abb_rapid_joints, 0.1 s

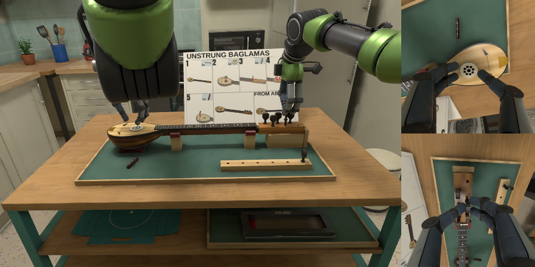R joints -19 18 81 -6 -63 -168, 609 -51 1014, -7 0 -100, -99 -15 7, 3, tips 0 -11 144, 12 10 145, -12 9 146. L joints 14 20 77 -33 -74 -122, 599 410 1005, 0 0 -100, 35 94 0, 34, tips 0 26 145, 12 -25 146, -12 -25 147. Torso joints 829. Base. Camera -102 162 1289, 90 6 -44, 4 -100 -5
T_ROB_R: MoveAbsJ [-18.7,18.2,80.9,-6.5,-63.5,-168.5], vmax, fine, tool0;
T_ROB_R: g_MoveTo 3.3;
T_ROB_R: Set_thumb [0.0,-10.8,144.0];
T_ROB_R: Set_index [11.5,10.0,145.4];
T_ROB_R: Set_middle [-11.5,9.1,145.6];
T_ROB_L: MoveAbsJ [14.0,19.6,76.8,-33.4,-73.7,-121.7], vmax, fine, tool0;
T_ROB_L: g_MoveTo 34.0;
T_ROB_L: Set_thumb [0.0,26.1,145.4];
T_ROB_L: Set_index [11.5,-25.0,146.4];
T_ROB_L: Set_middle [-11.5,-24.9,146.6];
Set_torso [828.5];
Set_base [0.0,0.0,0.0];

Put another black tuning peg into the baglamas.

T_ROB_R: MoveAbsJ [-18.7,18.1,80.6,-6.5,-63.1,-168.5], vmax, fine, tool0;
T_ROB_R: g_MoveTo 0.0;
T_ROB_R: Set_thumb [0.0,-5.6,141.5];
T_ROB_R: Set_index [11.5,4.5,143.0];
T_ROB_R: Set_middle [-11.5,4.1,144.0];
T_ROB_L: g_MoveTo 33.8;
T_ROB_L: Set_thumb [0.0,26.2,145.4];
T_ROB_L: Set_index [11.5,-25.1,146.4];
T_ROB_L: Set_middle [-11.5,-25.1,146.5];
Set_base [0.1,0.1,0.0];
